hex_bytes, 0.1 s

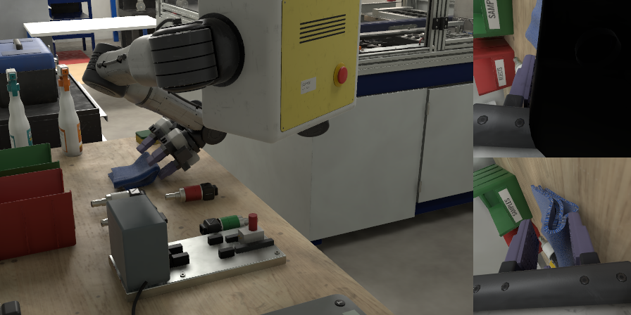R -255 556 1524, -75 54 -39, 50 84 20, 38. L -216 556 1430, -80 54 -25, 50 84 20, 38. Base. Camera 604, -1 35 94, 100 2 0

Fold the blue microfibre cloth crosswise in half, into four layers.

7FC7FC7E380080080099C8057FA7E57FC80A7EF97C800800800
